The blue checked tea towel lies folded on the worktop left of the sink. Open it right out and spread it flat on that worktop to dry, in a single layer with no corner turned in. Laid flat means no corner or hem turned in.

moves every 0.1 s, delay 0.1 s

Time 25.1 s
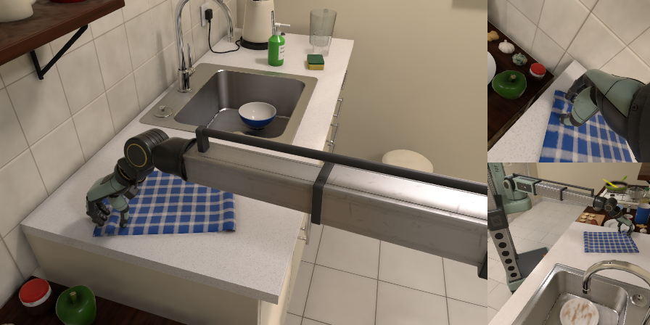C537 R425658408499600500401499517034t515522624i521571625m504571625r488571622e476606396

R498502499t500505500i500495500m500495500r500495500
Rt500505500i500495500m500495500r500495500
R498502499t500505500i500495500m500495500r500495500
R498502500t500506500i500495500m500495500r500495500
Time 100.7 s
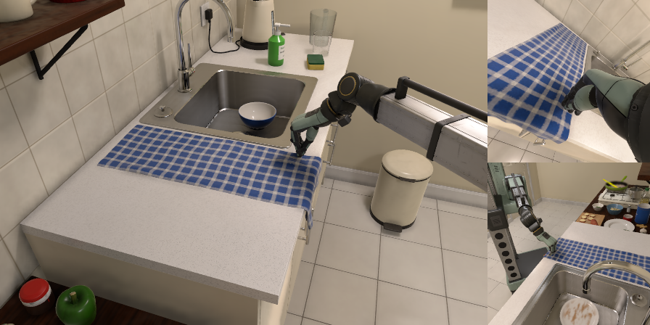C537 R539653470499600500407499536000t514549624i522551626m504545625r487547622e579602442

Rt501494501i499500500m500505501r500504500
hold
hold
Rt500497500
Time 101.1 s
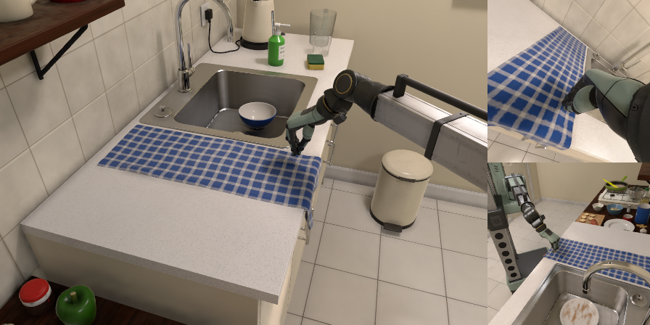C537 R536650468499600500407499537000t515546624i522553627m504547624r487550622e576599439

Rt500499499i500497499
hold
Rm499504501
hold
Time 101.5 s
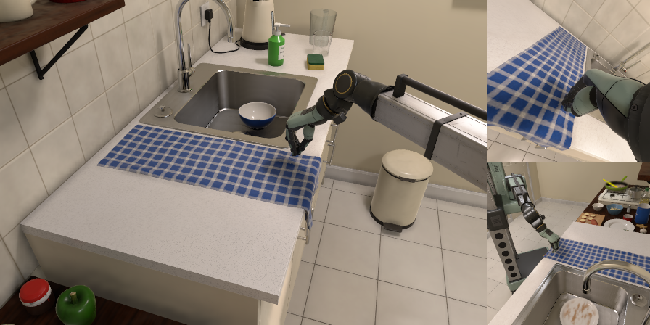C537 R536650468499600500407499537000t515545623i522553626m504547624r487551622e576599439

Rt501501499i499497499m499503501
Ri499497499
Rt501502499
hold
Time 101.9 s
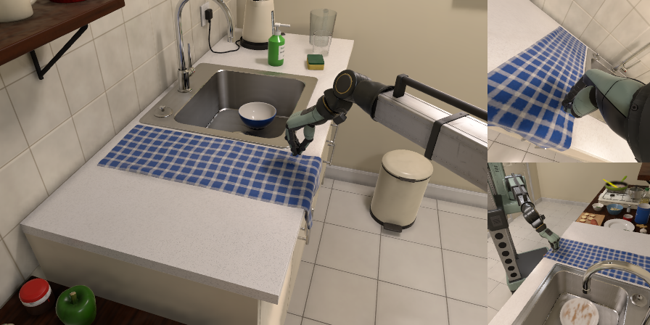C537 R536650468499600500407499537000t514544623i522552626m503550625r487551622e576599439

Ri500498499r500501500
R501499500t501496500i500503500m499505501r500505500
R504500501t501487501i501513502m500513502r500511500
R508501504t501482501i501516502m500512501r500516500
R512502505500499499500i500513500m501512500r500511500
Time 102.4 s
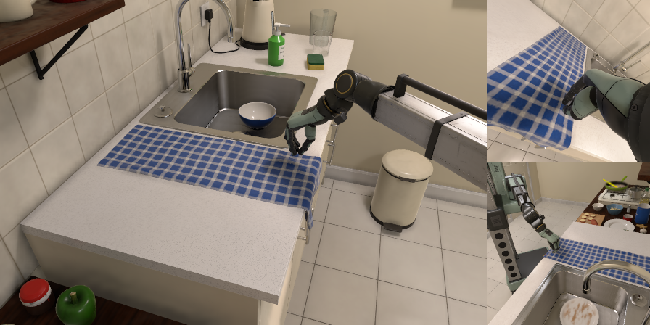C537 R537650468499600500407498537007t515537623i522559627m503558626r487558622e576599439

R514503507t500492500m501507499r500507500
R516504507t500498500i499501498
R516505507500499499500i499500499
R514506507
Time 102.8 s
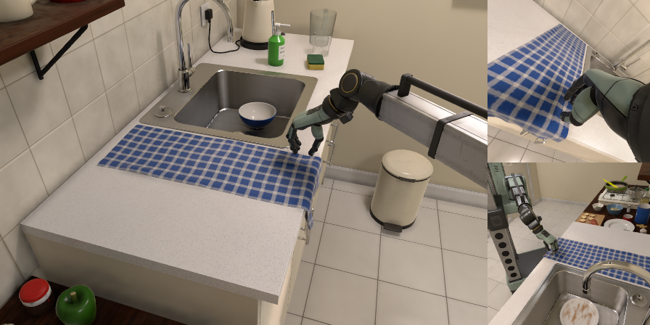C537 R541652470499600500407499536026t515526624i522567626m504567625r487567622e579600441

R510509505
R506511503500499500500t500501501i500499500
R503513501
R501513500
